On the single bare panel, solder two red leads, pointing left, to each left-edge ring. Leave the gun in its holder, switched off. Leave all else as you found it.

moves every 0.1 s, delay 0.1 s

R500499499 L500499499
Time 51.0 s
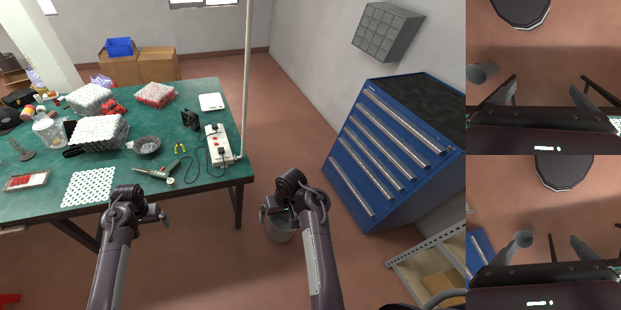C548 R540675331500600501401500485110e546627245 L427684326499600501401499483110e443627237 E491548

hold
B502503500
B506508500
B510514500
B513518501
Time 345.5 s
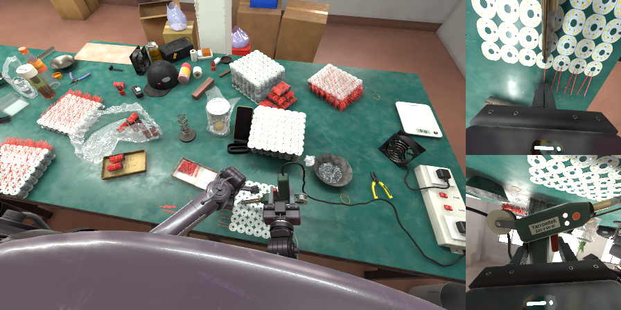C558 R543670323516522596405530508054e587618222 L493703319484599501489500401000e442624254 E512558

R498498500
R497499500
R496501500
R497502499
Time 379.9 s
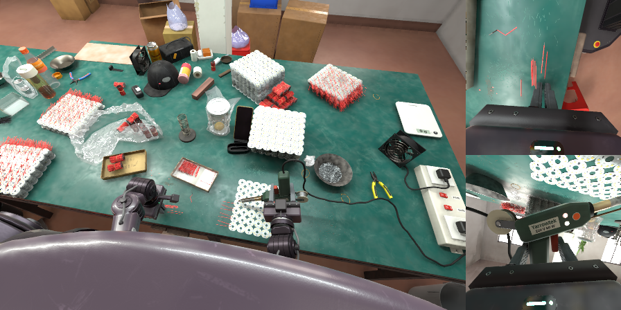C558 R544669325516522596405530509054e587618223 L432703311499600500485500401005e444622226 E512558

L493497508
L489498512
L486499516500501500500
L485499516
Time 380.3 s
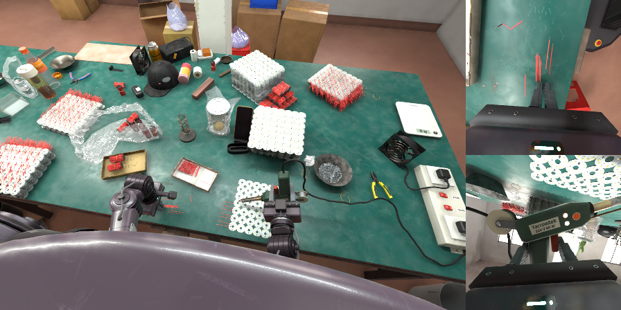C558 R544669325516522596405530509054e587618223 L430703314499600500485500401005e444622230 E512558

L485499515500501500500
L485499515
L486499515500501501500
L491501509
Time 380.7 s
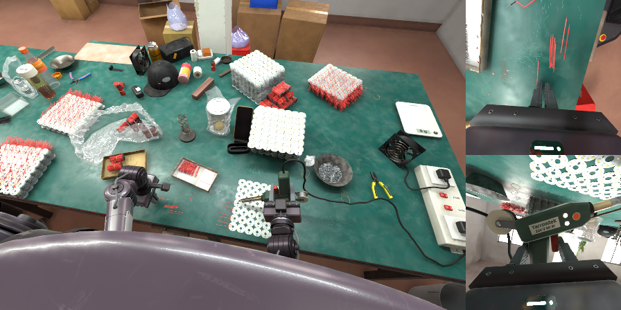C558 R544669325516522596405530509054e587618223 L423703322499600500483500401005e443624238 E512558

L497503503
L500502500
L502501499
L503501498
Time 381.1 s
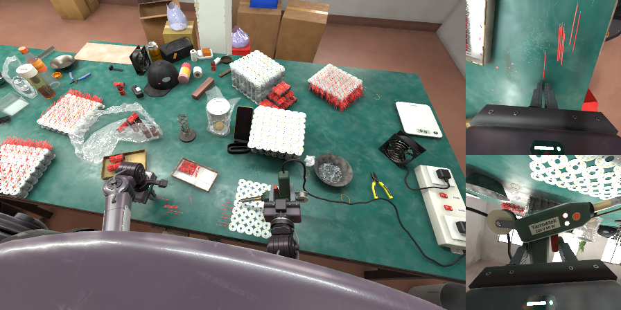C558 R544669324516522596405530509054e587618222 L420704325499600499483499401005e441624241 E512558

L503501499
L504500499
L507500498
L508500498
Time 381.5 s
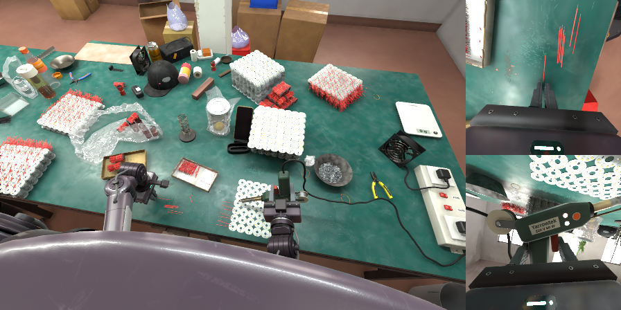C558 R544669324516522596405530509054e587618223 L422704324498600500483499401005e441624241 E512558

L509499498
L510500497
L509500497
L506500498
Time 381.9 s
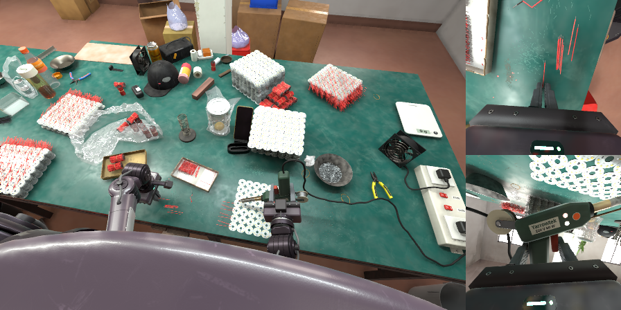C558 R544669325516522596405530509054e587618223 L425704324498600500483499401005e442624240 E512558

L502501498
hold
hold
L499501499
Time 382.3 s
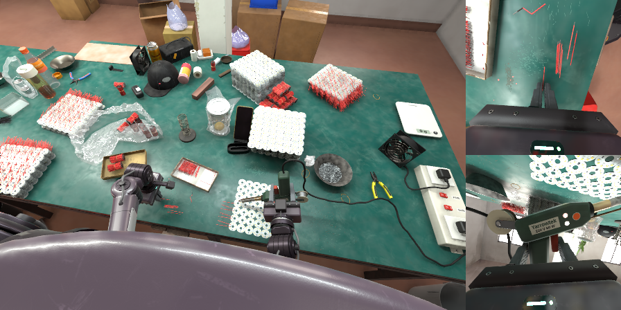C558 R544669325516522596405530509054e587618223 L427704324498600500483499401005e442624239 E512558

L498501500500500500495
hold
hold
hold
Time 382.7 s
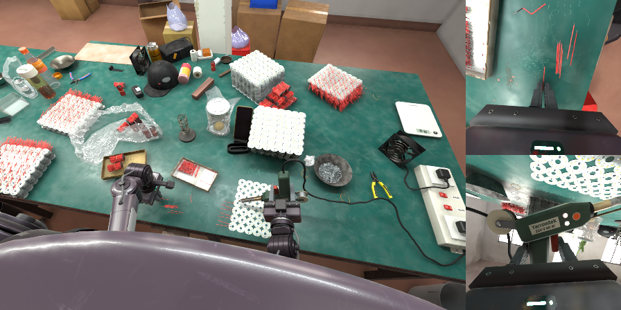C558 R544669325516522596405530509054e587618223 L426704324499600499483499402004e442624240 E512558

hold
hold
hold
L498496499
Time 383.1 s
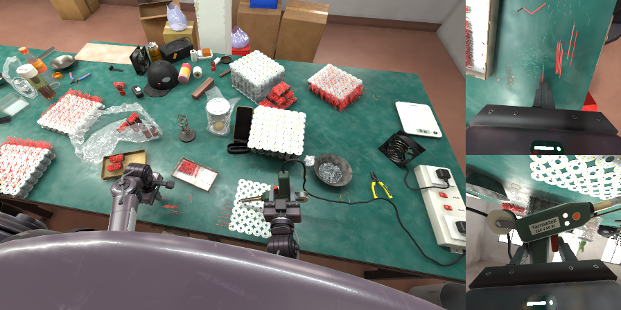C558 R544669325516522596405530509054e587618223 L426704324499600499483499402000e442624240 E512558

L501492499
L515489499
L531490499
L541493500501501502500
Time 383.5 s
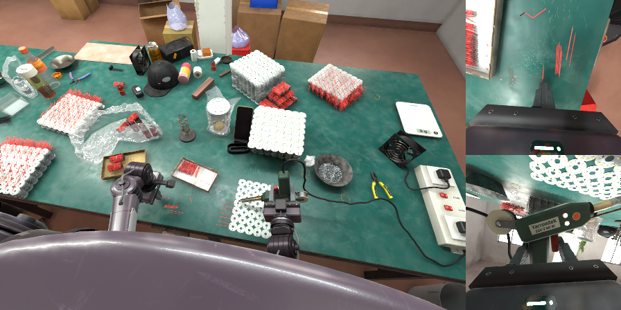C558 R544669324516522596405530509054e587618222 L429702323499600500483499402000e443624238 E512558

L546496502501503503500
L548497502501503503500
L549497503501503504500
L549497502501503504500
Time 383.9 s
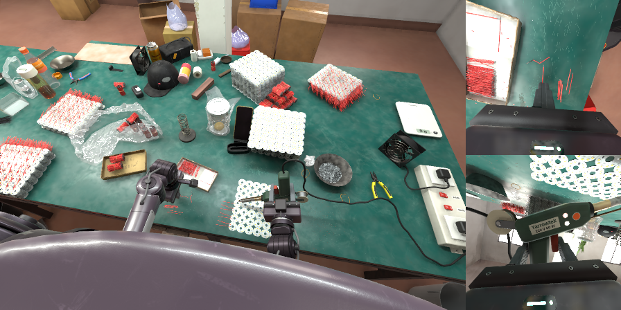C558 R544669325516522596405530509054e587618223 L449700325495600501480500402000e440624237 E512558

L549497502501503504500
L549498503502503503500
L548498504502503503500
L548498504501503504500
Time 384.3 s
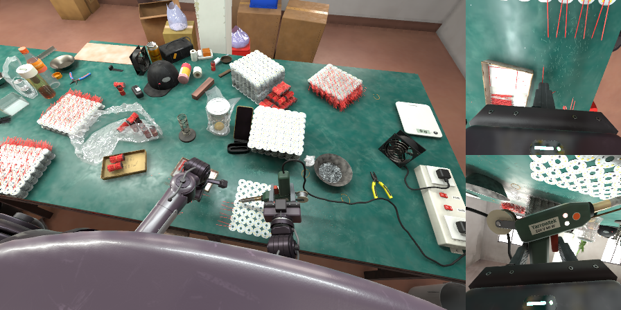C558 R544669324516522596405530509054e587618222 L471699326488599503475500403000e436624245 E512558

L546498504501503503500
L534500500
L520503495500501500500
L509504492e502499504
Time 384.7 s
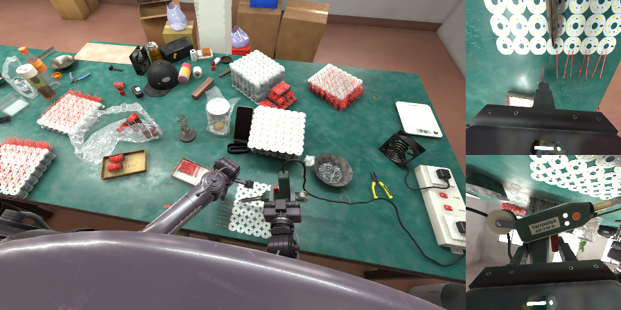C558 R543669324516522596405530509054e587618222 L489699327484599505472500404000e441624256 E512558

L502504493
L500504495
L501504497
hold
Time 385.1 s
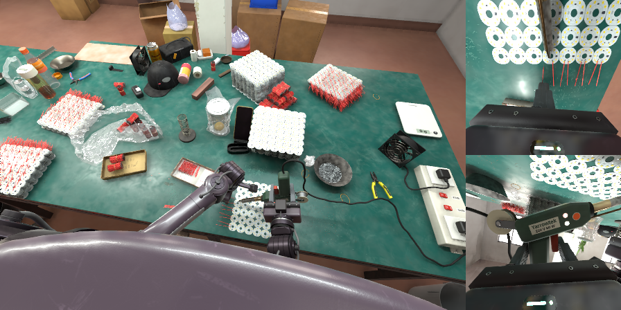C558 R544669324516522596405530509054e587618222 L492701325484599505471500404000e441624257 E512558

hold
L500499499
hold
hold
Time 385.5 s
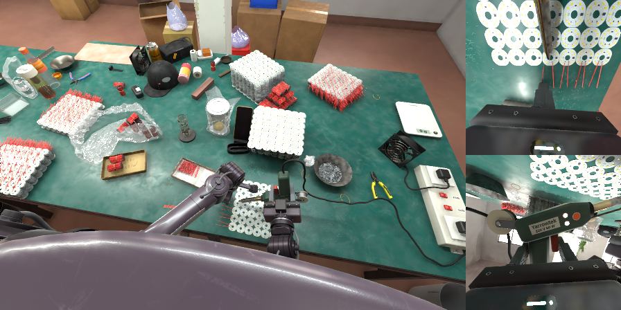C558 R543669324516522596405530509054e587618222 L492702325484599505471500404000e441624257 E512558

hold
R497499499 L501500494
R496500500 L502501490500499500500
R496501500 L501502493
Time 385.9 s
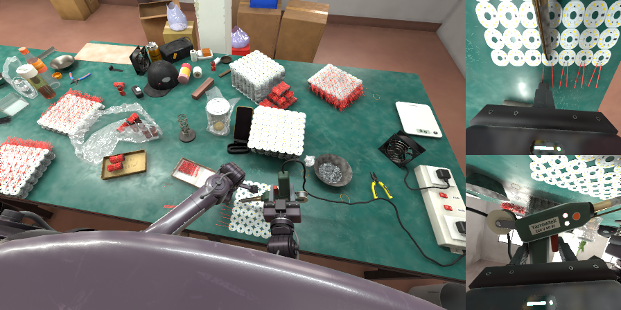C558 R543670324516522596405530509054e586618222 L493702324484599505471500404000e441624256 E512558

R497502500 L499502497
R499504500 L499501498
R500506499
R501504498 L501499499
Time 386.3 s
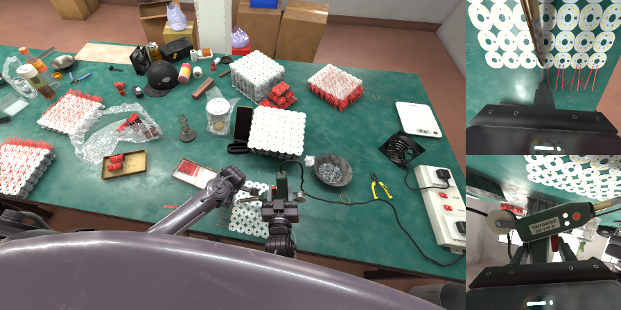C558 R542671325515522596405529508054e585619223 L493703322484599505472500404000e441624256 E512558

hold
hold
hold
hold
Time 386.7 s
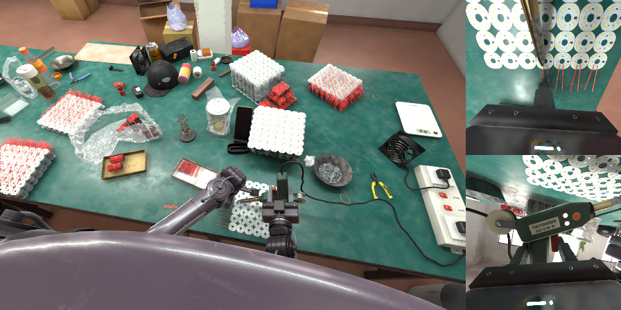C558 R542672325515522596404528509054e585619223 L493703322483598505472500404000e441624256 E512558

hold
hold
hold
hold
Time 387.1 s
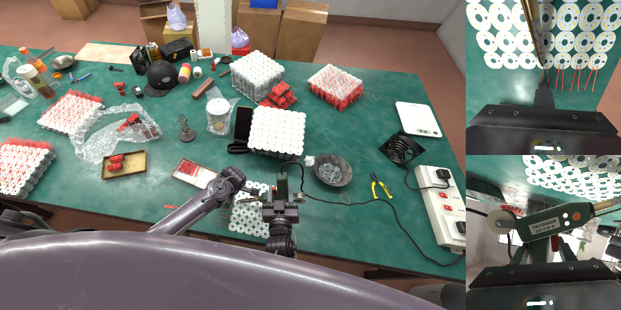C558 R542672325515522596404528509054e585619223 L493703322483598505472500404000e441624256 E512558

R500495499 L500497499
R501491499 L500496499
R502492500 L499496501
R502495502 L498497502
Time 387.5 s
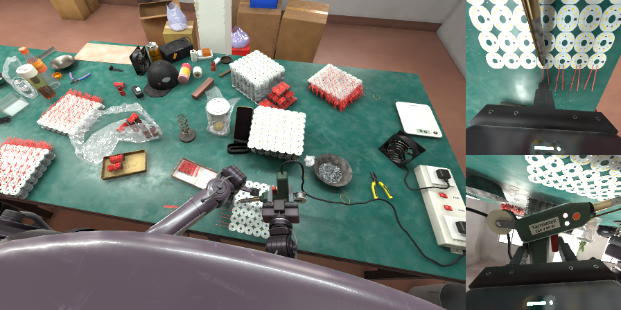C558 R543671324516522596405530509054e586619222 L493702322484599505472500404000e441624256 E512558

R500498502 L499499500
R498500500 L499501497
R497500499 L500503496
R498501499 L500503497
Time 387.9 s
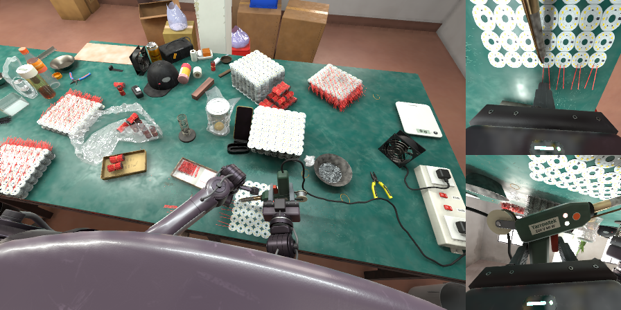C558 R543670325516522596405530509054e586619223 L493702322484599505472500404000e441624256 E512558

R499503499
R500505499
R500503499
hold
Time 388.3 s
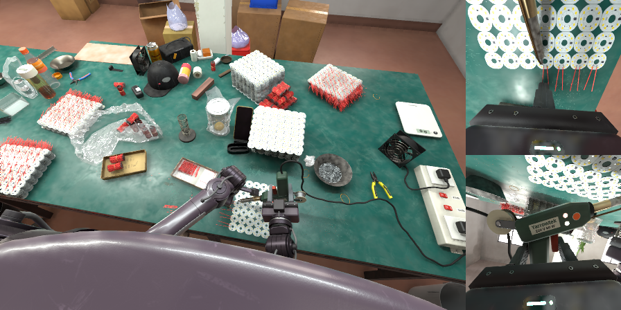C558 R543672325515522596405530509054e585619223 L493703322484599505472500404000e441624256 E512558

hold
hold
hold
hold
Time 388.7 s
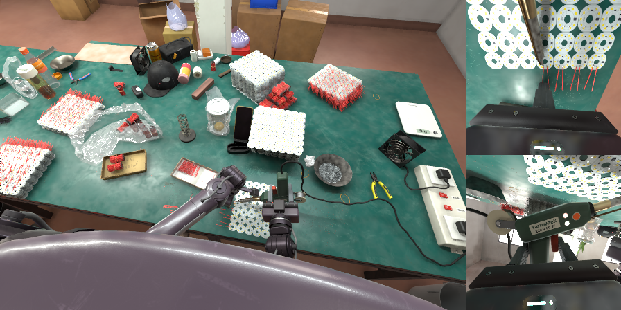C558 R543672325515522596405529509054e585619223 L493703322484599505472500404000e441624256 E512558

hold
hold
hold
hold
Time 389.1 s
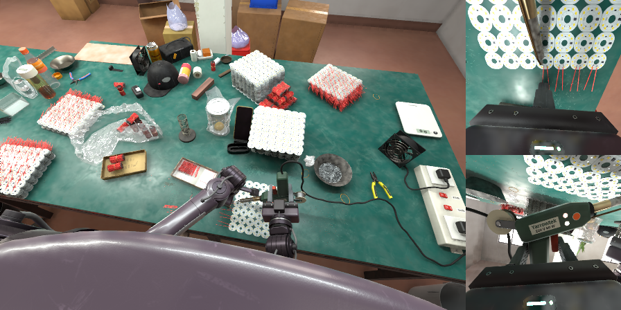C558 R543672325515522596405529509054e584619223 L493703322484599505472500404000e441624256 E512558

hold
hold
hold
R500495499
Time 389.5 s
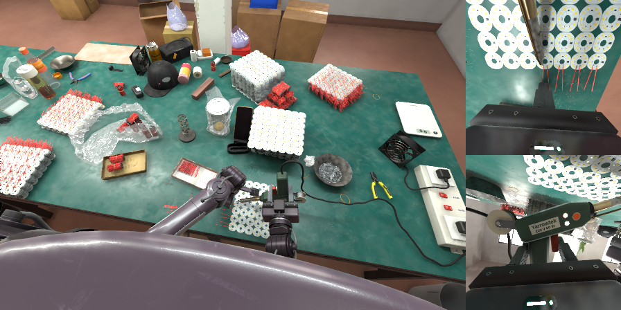C558 R543672325515522596405529509054e584619223 L493703322484599505472500404000e441624256 E512558

R501491499e506498503 L499498500
R501491499 L499497502
L498497503
R498498499 L499499501
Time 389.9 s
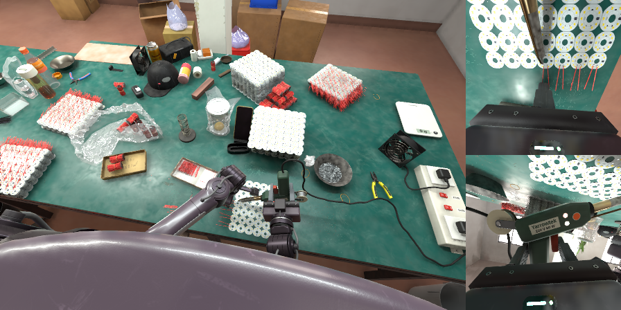C558 R543670325516522596405530509054e586618223 L493702323484599505472500404000e441624256 E512558

R496498500 L500501498
R496499500 L500502497
R498501499 L500502497
R499505499 L500502498
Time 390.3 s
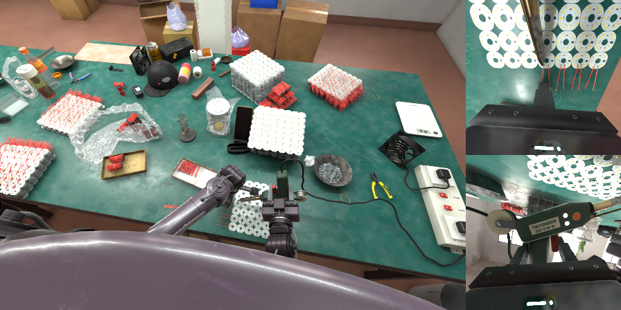C558 R542670325516522596405530509054e586619223 L493703323484599505472500404000e441624256 E512558

R499507499
R499504499
hold
hold
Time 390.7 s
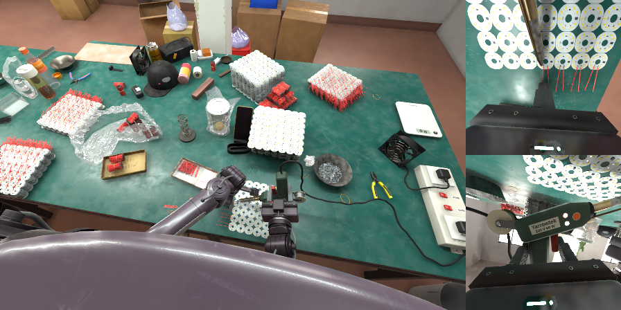C558 R542672325516522596405529509054e584619223 L493703322484599505472500404000e441624256 E512558

hold
hold
hold
hold
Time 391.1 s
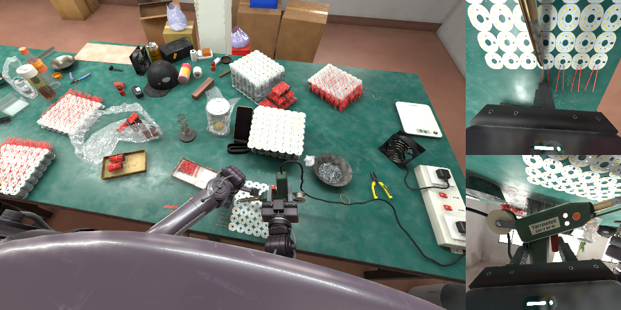C558 R542672325516522596405529509054e584619223 L493703322484599505472500404000e441624256 E512558

hold
hold
hold
hold
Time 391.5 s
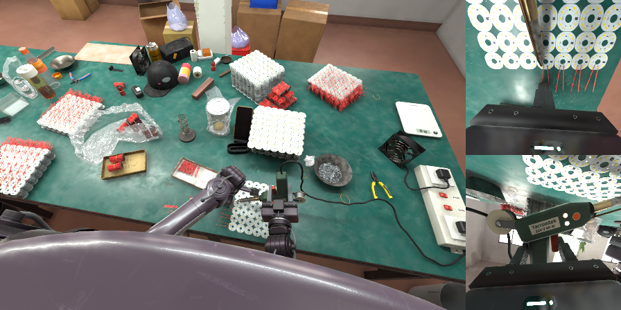C558 R542672325516522596405529509054e584619223 L493703322484599505472500404000e441624256 E512558

hold
R500497499
R502494499
R506492498
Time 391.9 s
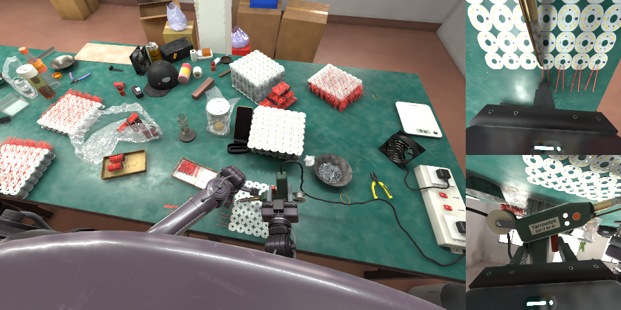C558 R542672325516522596405529509054e584619223 L493703322484599505472500404000e441624256 E512558

R508492497
R506495497
hold
hold
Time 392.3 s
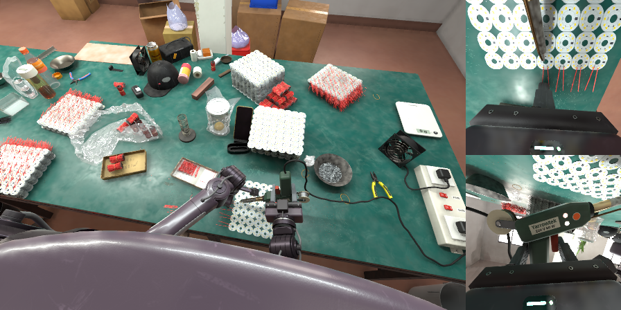C558 R545670324515522596405530508054e588618222 L493703322484599504472500404000e441624256 E512558

hold
L499497500
L499496500
L497496500
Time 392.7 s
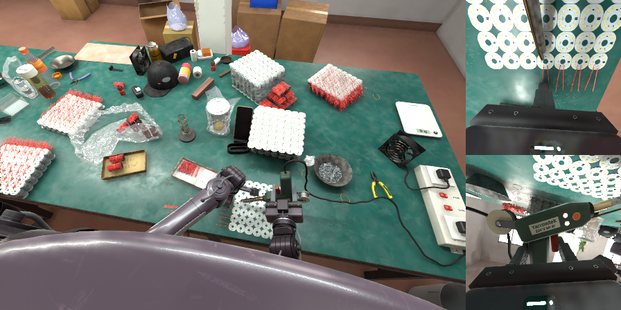C558 R545669324516522596405530509054e588618222 L493703322484599504472500404000e441624256 E512558

L496497500
hold
hold
L499500500
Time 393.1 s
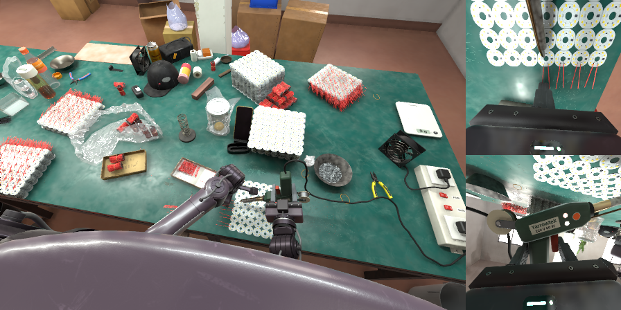C558 R545669324516522596405530509054e588618222 L492702323484599505472500404000e441624255 E512558

hold
hold
hold
R510502499495504504500 L499497499
